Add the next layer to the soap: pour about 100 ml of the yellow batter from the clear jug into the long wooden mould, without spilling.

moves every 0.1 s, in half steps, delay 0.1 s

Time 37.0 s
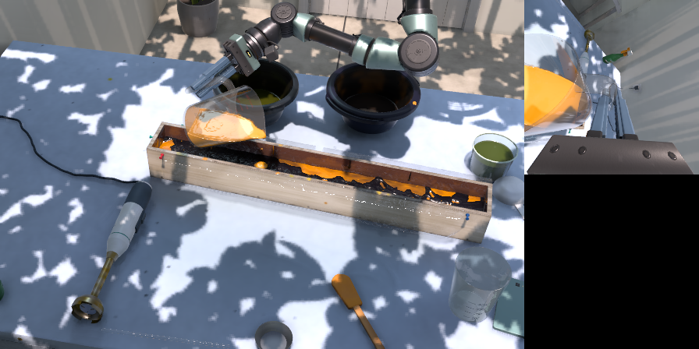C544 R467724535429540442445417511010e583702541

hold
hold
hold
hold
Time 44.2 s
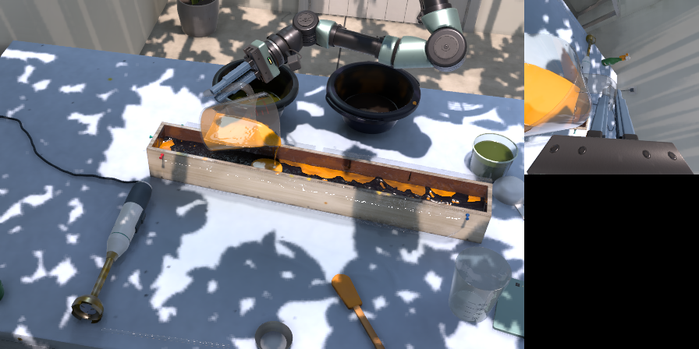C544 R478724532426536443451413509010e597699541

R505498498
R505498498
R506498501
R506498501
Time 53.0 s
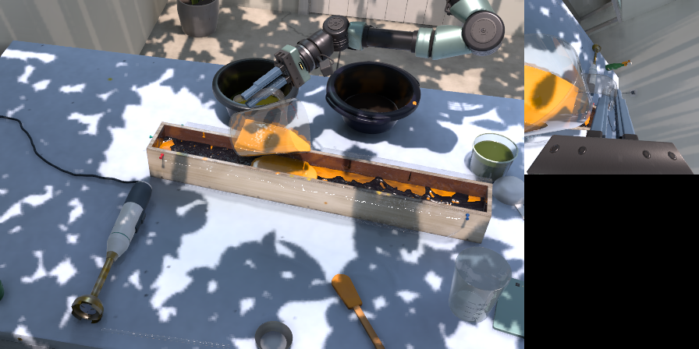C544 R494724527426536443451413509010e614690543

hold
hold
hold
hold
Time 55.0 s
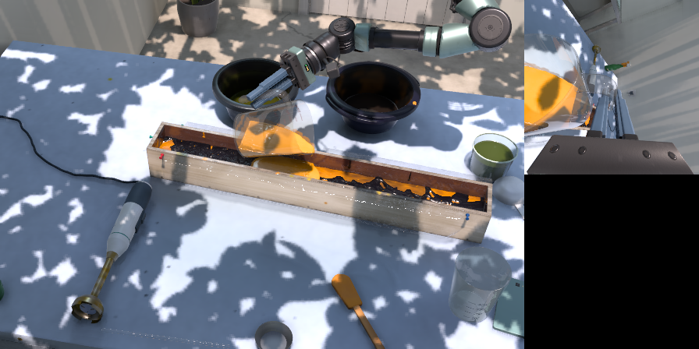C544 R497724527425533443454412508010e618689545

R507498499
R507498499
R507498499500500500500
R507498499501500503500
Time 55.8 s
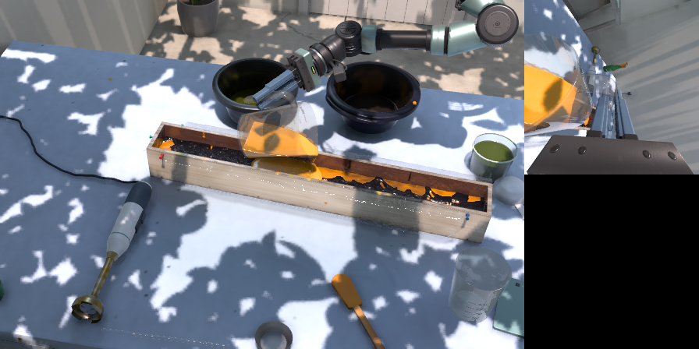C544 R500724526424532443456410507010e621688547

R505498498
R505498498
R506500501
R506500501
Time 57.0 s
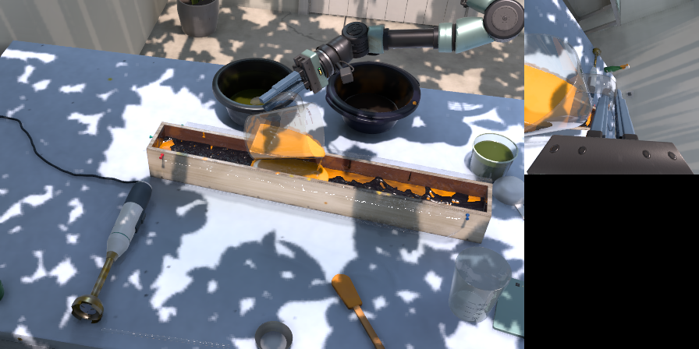C544 R503724525424532443456410507010e624686549

R506498501
R506500501
R504500500
R505498498
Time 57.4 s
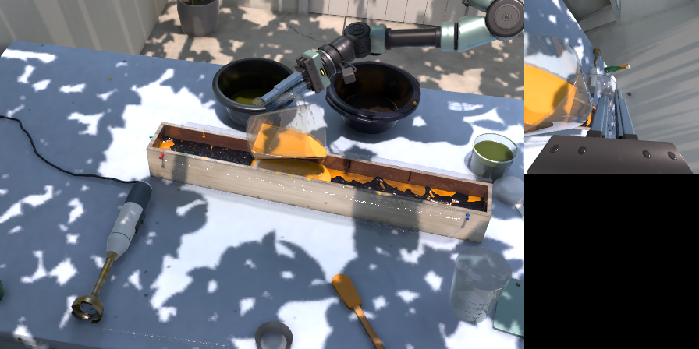C544 R504724525424532443456410507010e625685550

R505498498
R505498498
R505498498
R507498499
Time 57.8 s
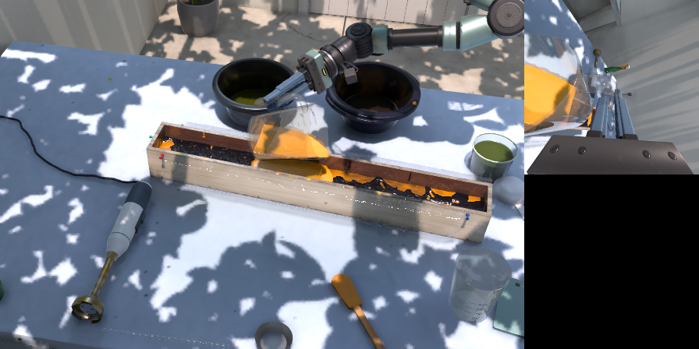C544 R505724524424532443456410507010e626684550

hold
R504500500
R504500500
R505498498
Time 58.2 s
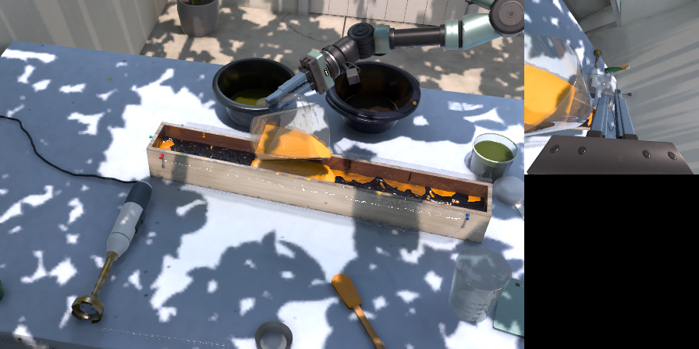C544 R507724524424532443456410507010e627684551

R505496498
R505496498
R504498500
R504498500
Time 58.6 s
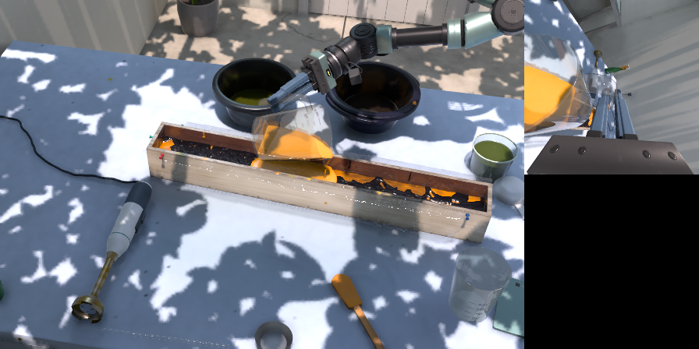C544 R507724524424532443456410507010e628683551

R506498501
R506500501
R503500499
hold
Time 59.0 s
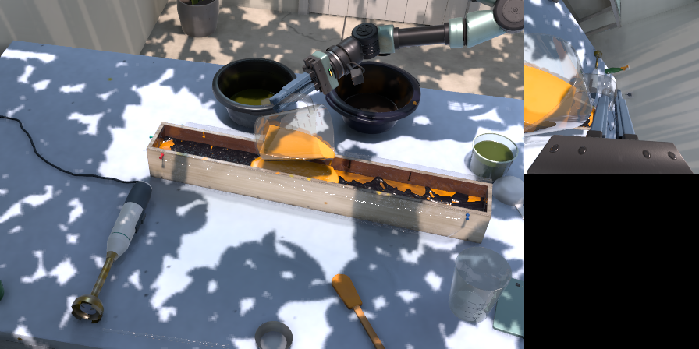C544 R508724524424532443456410507010e629683552

hold
hold
hold
hold
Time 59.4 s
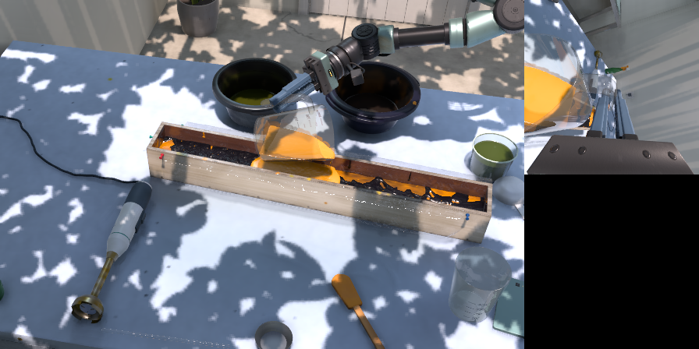C544 R508724524424532443456410507010e629683552

hold
hold
hold
hold
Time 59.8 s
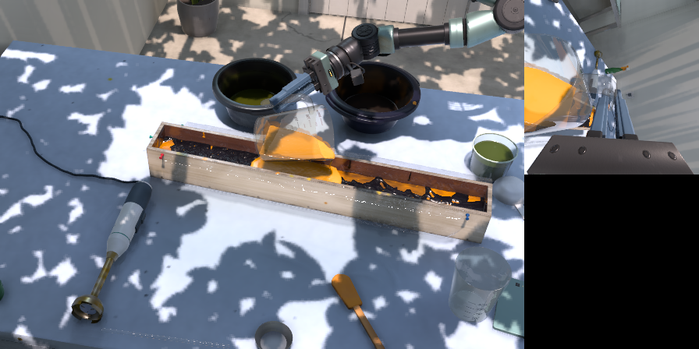C544 R508724524424532443456410507010e629683552

hold
hold
hold
R497498501499500497500
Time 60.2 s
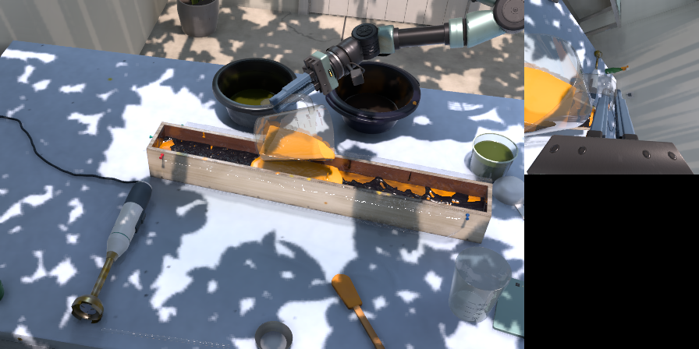C544 R508724524424532443456410507010e629683552

R493498501499500493500
R490498502497500492500
R490498502496500489500
R490498502497500488500
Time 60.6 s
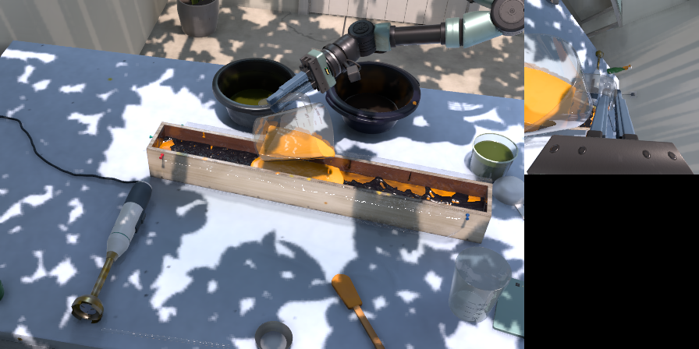C544 R507724524427536442451413509010e626681547

R488500503497500488500
R487502505497500488500
R487500505495500487500
R488498503495500487500
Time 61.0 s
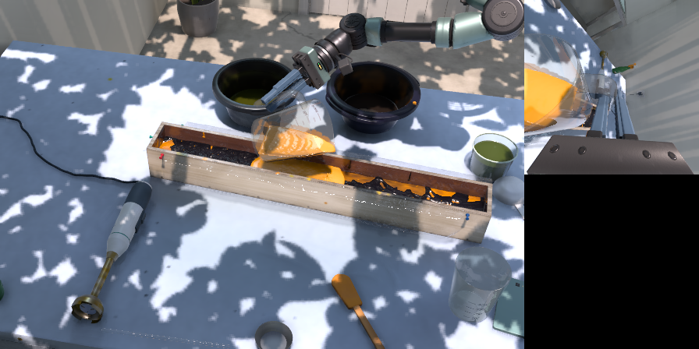C544 R504724525431541441442419511010e620680541

R489502504498500486500
R491504505497500488500
R492502503496500489500
R493502501498500490500
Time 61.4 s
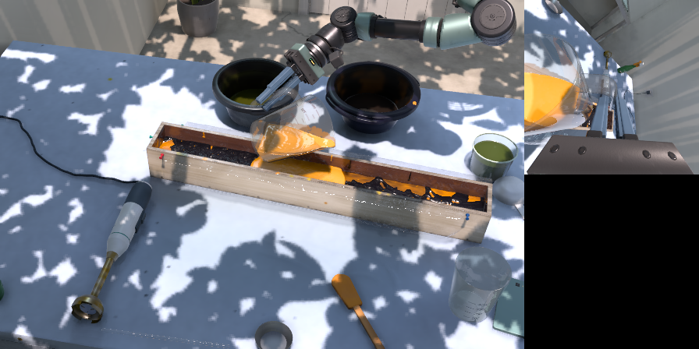C544 R502725525435546440435425513010e614680537

R497500501499500493500
R500500500498500495500
hold
R500498500
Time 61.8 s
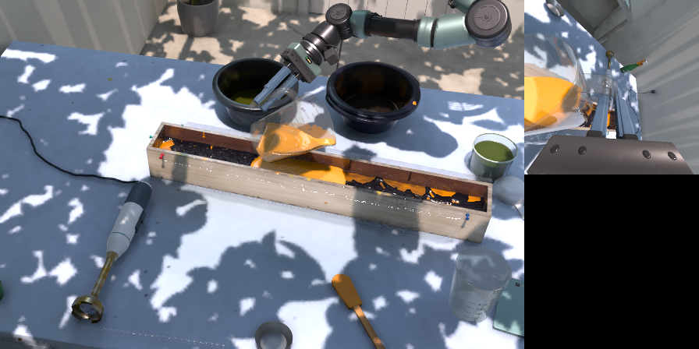C544 R501725525437548440432428514010e612679535

hold
hold
hold
hold
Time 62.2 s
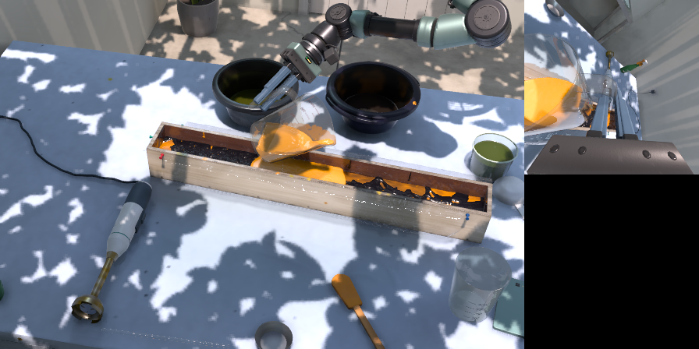C544 R501725525437548440432428514010e612679535

hold
hold
hold
hold
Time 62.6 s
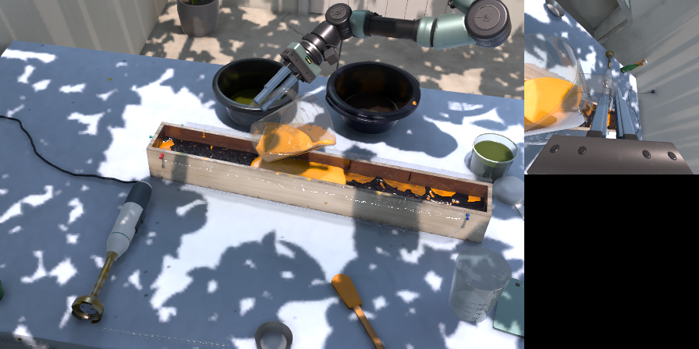C544 R501725525436548440432428514010e612679535

hold
hold
hold
hold
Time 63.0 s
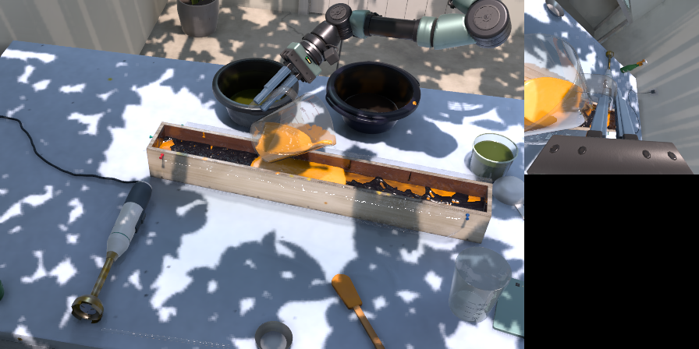C544 R501725525436548440432428514010e612679535

hold
hold
hold
hold
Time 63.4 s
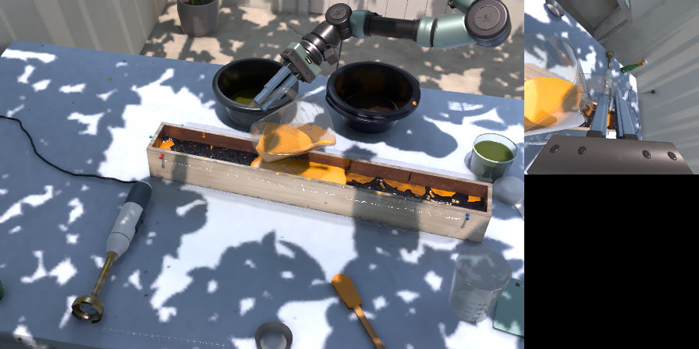C544 R501725525436548440432428514010e612679535

hold
hold
hold
hold
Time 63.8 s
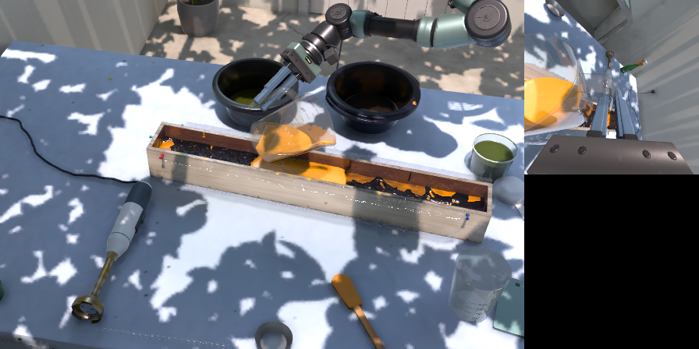C544 R501725525436548440432428514010e612679535

hold
hold
hold
hold
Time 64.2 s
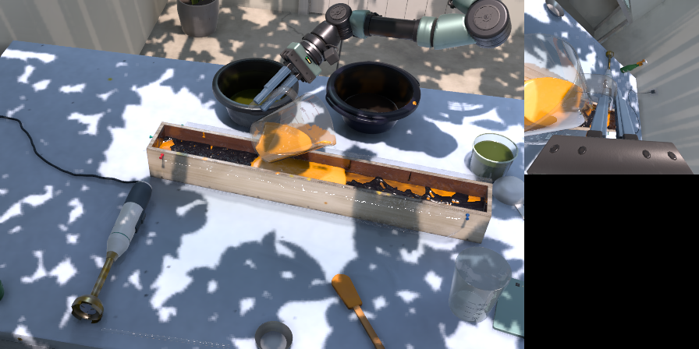C544 R501725525436548440432428514010e612679535

hold
hold
hold
hold
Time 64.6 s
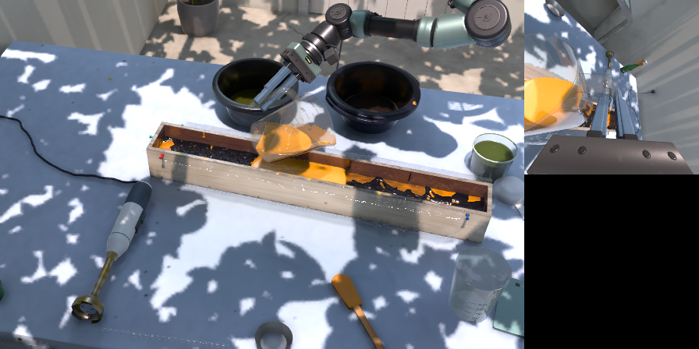C544 R501725525436548440432428514010e612679535

hold
hold
hold
hold
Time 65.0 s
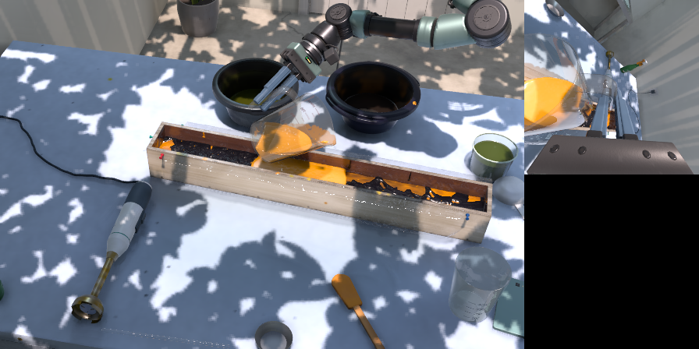C544 R501725525436548440432428514010e612679535

hold
hold
hold
hold
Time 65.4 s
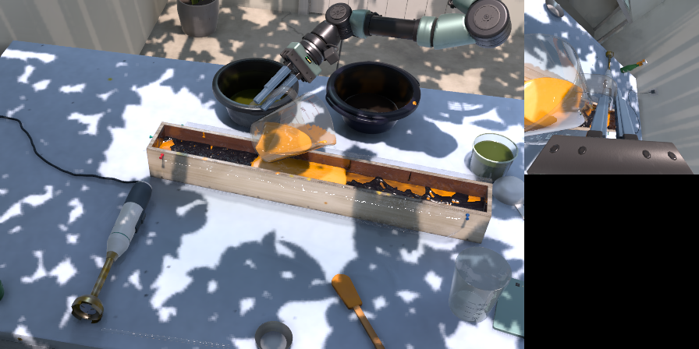C544 R501725526437548440432428514010e612679535

hold
R500498500
R499494502499500497500
R497490501498500495500
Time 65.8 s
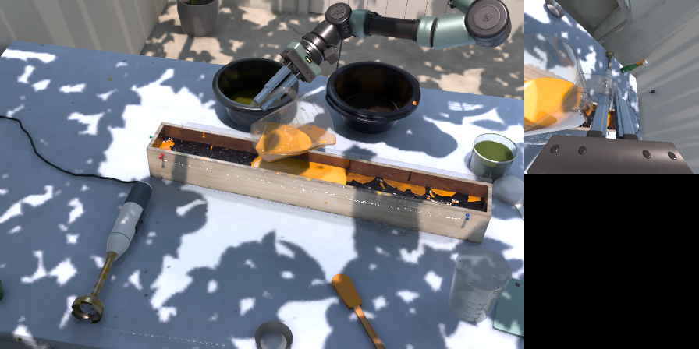C544 R501724526437549439432428514010e611679535

R495486502499500493500
R493482501498500490500
R492482499495500487500
R490486498495502482500
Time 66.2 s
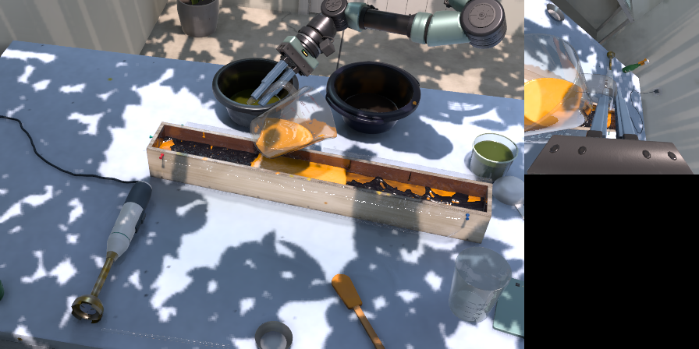C544 R500721526441552439426434515010e606676531

R488492497494502480500
R485498494493502477500
R484508486493504475500
R487516481492504474500
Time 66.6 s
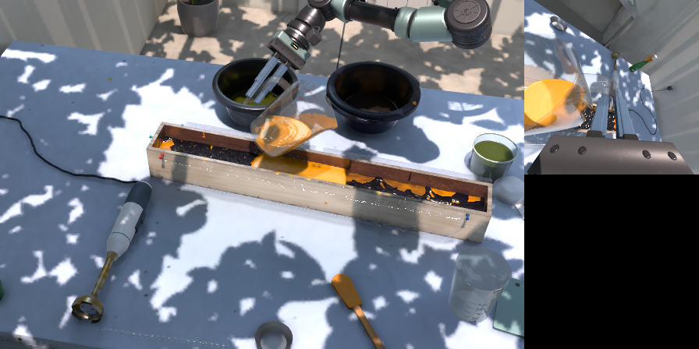C544 R497721524449559437417448519010e597673526

R487520475491504472500
R487524470491506470500
R490526463491506470500
R491528457489506471500
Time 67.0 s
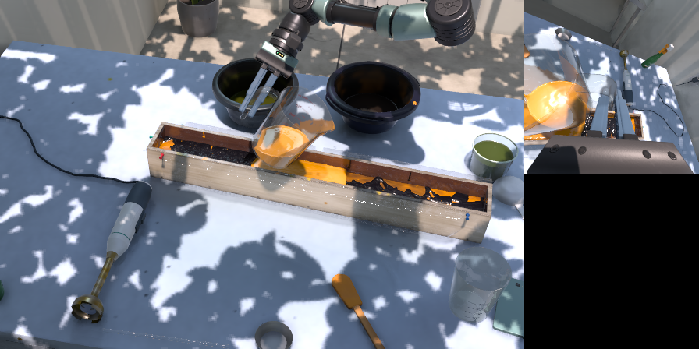C544 R494726517460565435408469525010e587668523

R492530453489508471500
R494530449491508472500
R494526445492508474500
R493524442491510476500
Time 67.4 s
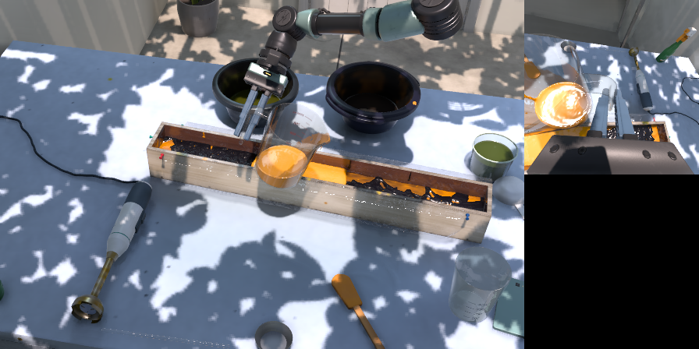C544 R492733505469567432406489532010e580664521

R494520438492510479500
R494516438493510482500
R493512438493510486500e484482497
R491510441494508489500e481486498
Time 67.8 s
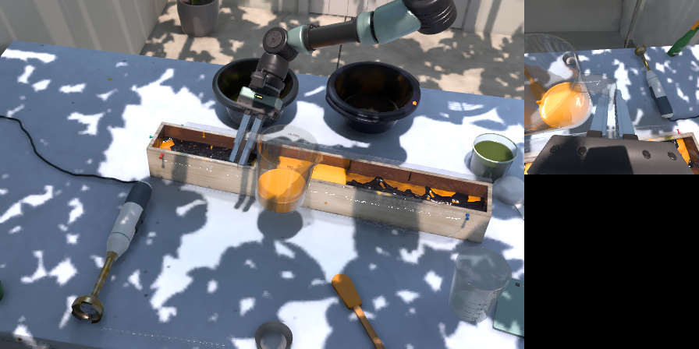C544 R491738491472567431408503540010e577660521

R490508443495508491500e483490499
R489504445496508494500
R490504449498508495500
R489504456497508497500
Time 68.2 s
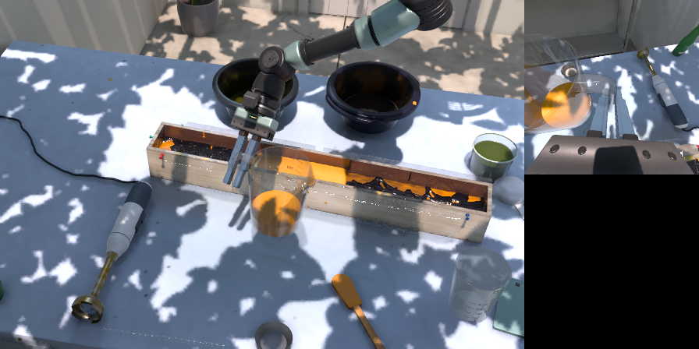C544 R488739479470567432411507546010e574659521

R491506461496506498500
R492510464499504497500
R492516468499504497500
R493524475498504499500
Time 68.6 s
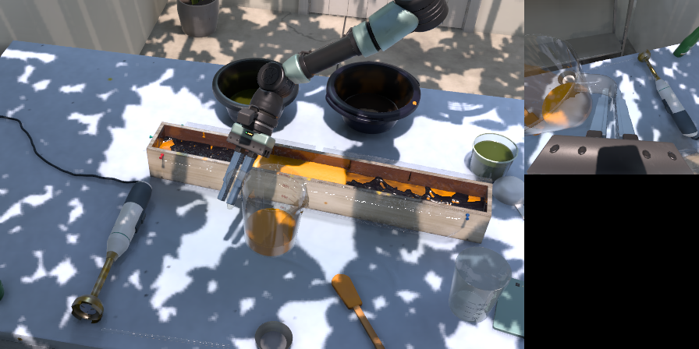C544 R486742470468567433413508550010e572661521

R497530481498504499500
R499534487
R500536491
R500538496499500497500
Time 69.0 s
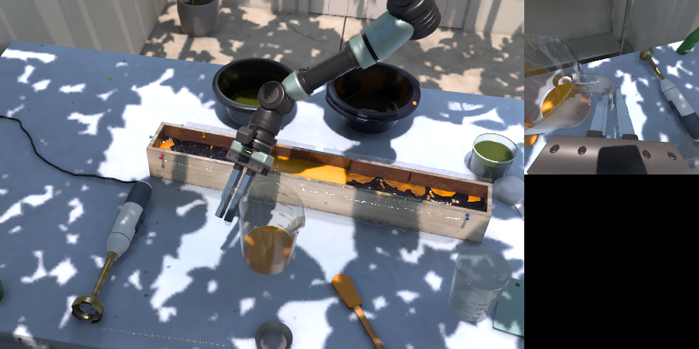C544 R485750467466567434414507551010e570666522

R499540497
R500542500
R502540501
R501538503
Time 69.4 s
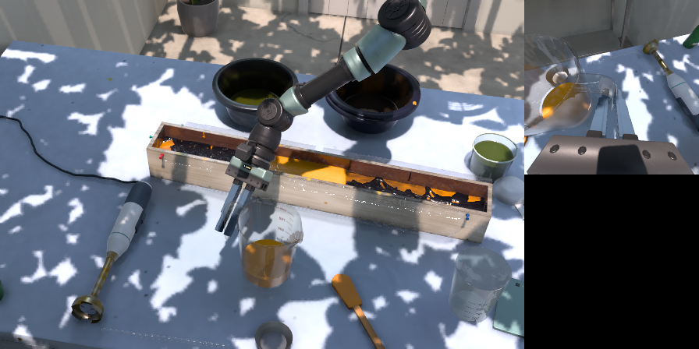C544 R485760466466567434415507551010e567673524

R501534503
R502530501
R502524501
R502520501
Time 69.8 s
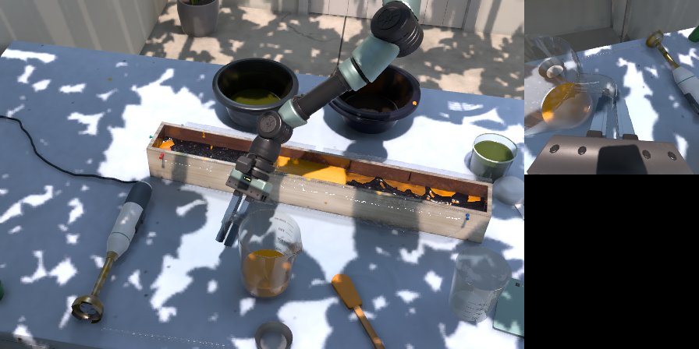C544 R485767466466567434415507551010e565679527

R502514501
R500508500
hold
R502500501
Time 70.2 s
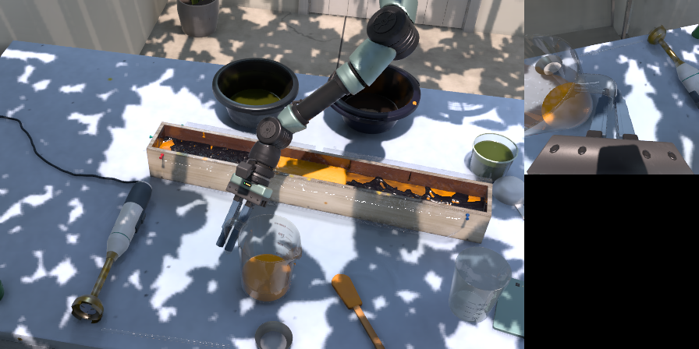C544 R485770466466567434414508551010e564681527

hold
hold
hold
hold
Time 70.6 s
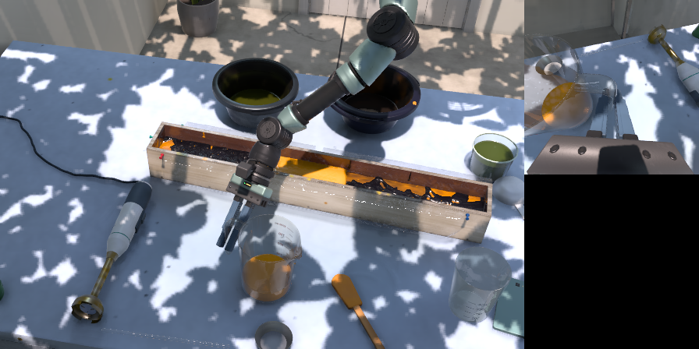C544 R485770466466567434415508551010e564681527

hold
R500498500
R500500500500500500518
R500502500
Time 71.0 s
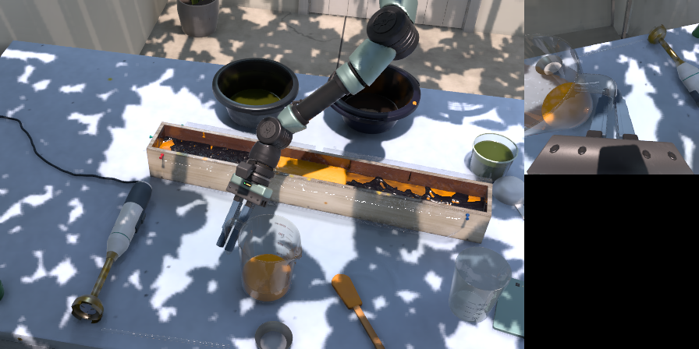C544 R485770466466567434415508551018e564681527

hold
hold
hold
hold
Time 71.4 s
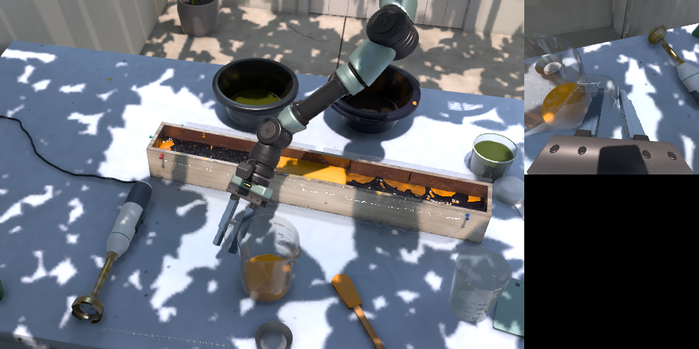C544 R485770466466567434415508551028e564681528

hold
hold
hold
hold
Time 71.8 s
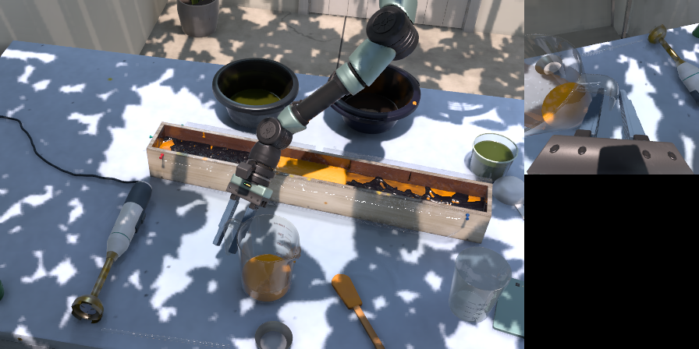C544 R485770466466567434415508551028e564681528

hold
R503496503
R503494508
R506488511
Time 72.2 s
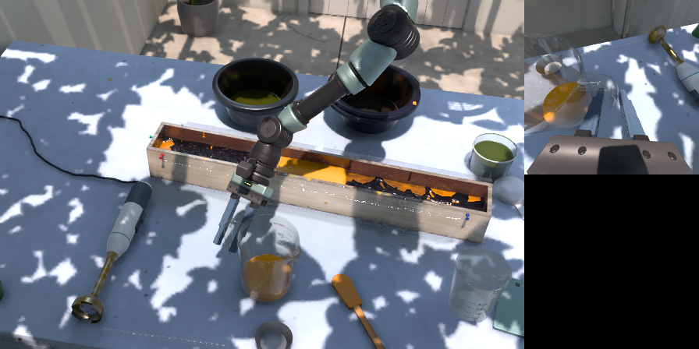C544 R485769467466567434415508551028e565680527

R511484516
R514478522
R516474523
R517468525
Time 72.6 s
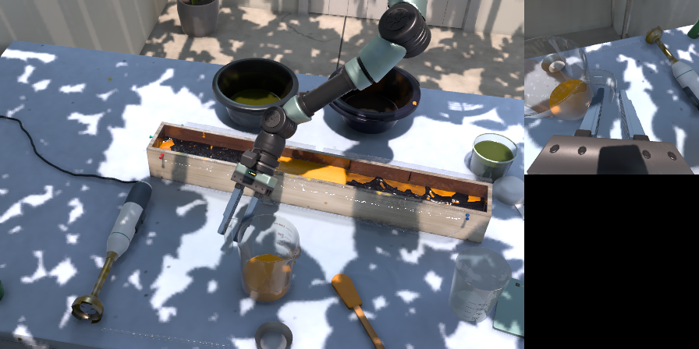C544 R488764472466567433415508551028e571677525

R519464530e530470487
R522462534
R521462536
R523460537
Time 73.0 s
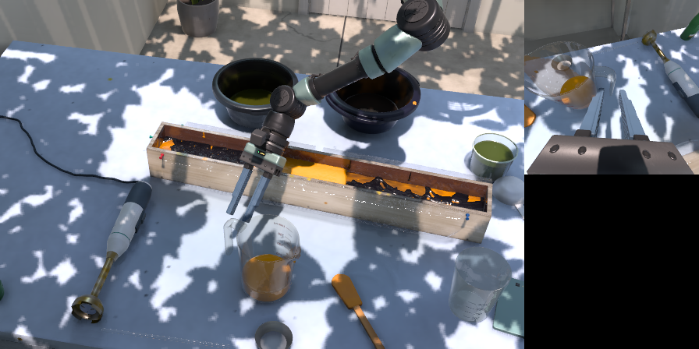C544 R493756479466567433415508551028e579671523

R525460537500500500540
R523462537500500500540
R518464534500500500540
R517468531500500500537
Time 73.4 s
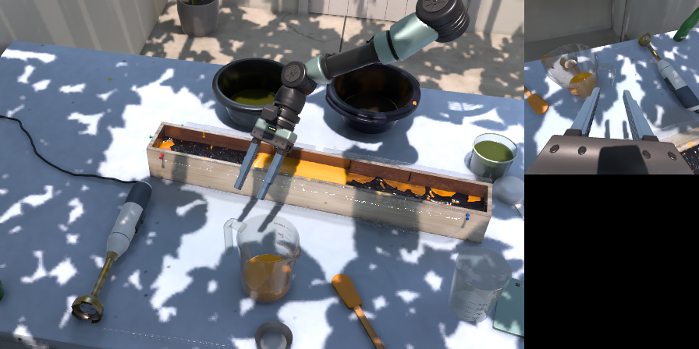C544 R498747487466567434415508551058e586665522

R516470527
R514476522
R512482518
R509488515
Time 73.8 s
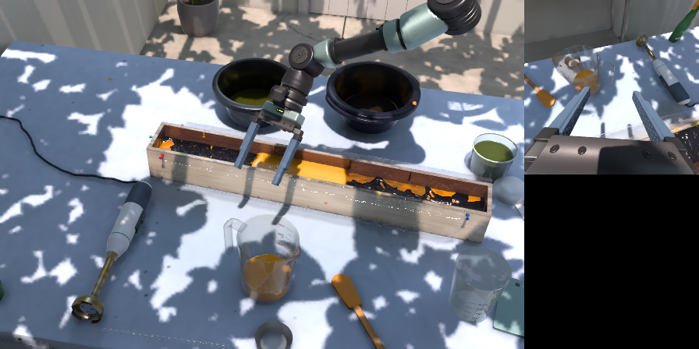C544 R501742493466566433415508551080e590662522

R505492509
R503496503
hold
hold
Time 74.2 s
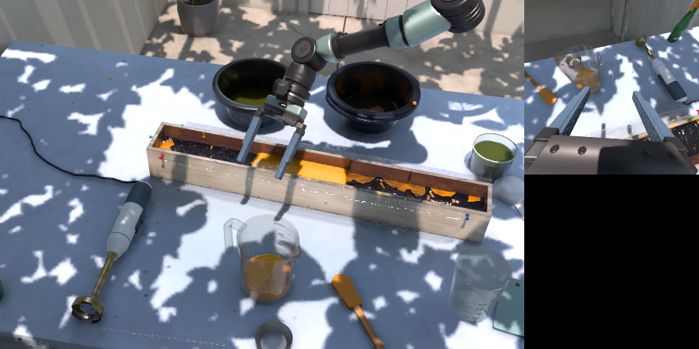C544 R502741494466566433415508551080e590661522

hold
hold
hold
hold
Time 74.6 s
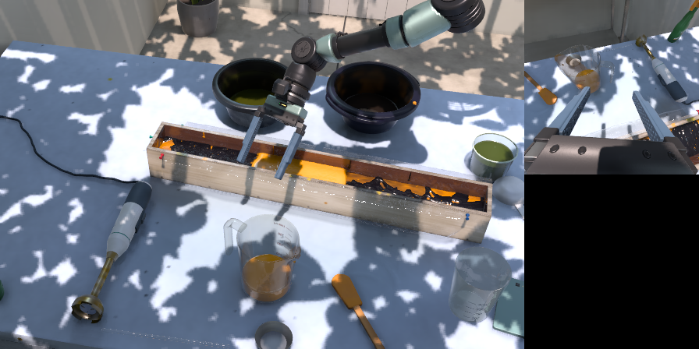C544 R502741494466566433415508551080e590661522

hold
hold
hold
hold
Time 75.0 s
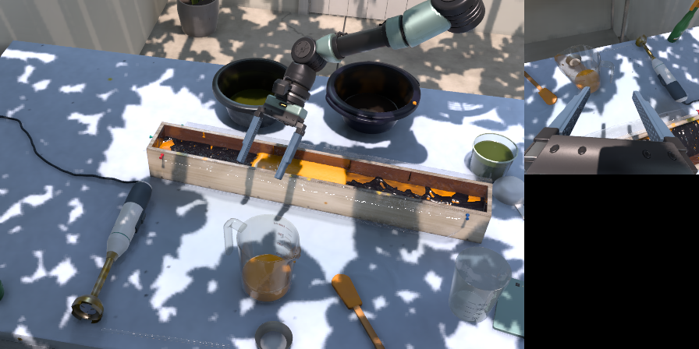C544 R502741494466566433415508551080e590661522

hold
hold
hold
hold
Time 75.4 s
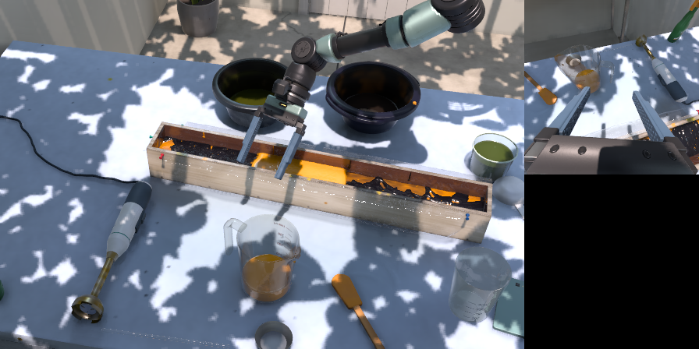C544 R502741494466566433415508551080e590661522

done
